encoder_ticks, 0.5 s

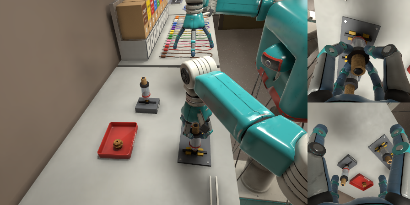R joints 92 29 -50 91 95 -113 -7, 417 -48 256, 0 0 -100, 0 100 0, 126, tips 0 -73 123, 72 0 123, 0 72 123, -72 0 123. L joints 65 70 -55 117 -89 95 117, 405 286 115, -1 0 -100, 56 83 0, 31, tips 0 21 122, 22 0 122, 0 -23 122, -22 0 122. Torso joints 462. Base. Camera 425 689 564, 19 -76 -63, -98 -16 -10
3096,2376,1480,3088,3134,760,1968,126,0,-73,123,72,0,123,0,72,123,-72,0,123,2792,2840,1422,3381,1039,3123,3379,31,0,21,122,22,0,122,0,-23,122,-22,0,122,462,0,0,2048

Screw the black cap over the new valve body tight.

3096,2376,1480,3088,3134,760,1968,126,0,-73,123,72,0,123,0,72,123,-72,0,123,2789,2840,1425,3385,1033,3125,3125,16,0,-9,100,-20,0,86,0,19,87,22,0,85,462,0,0,2048
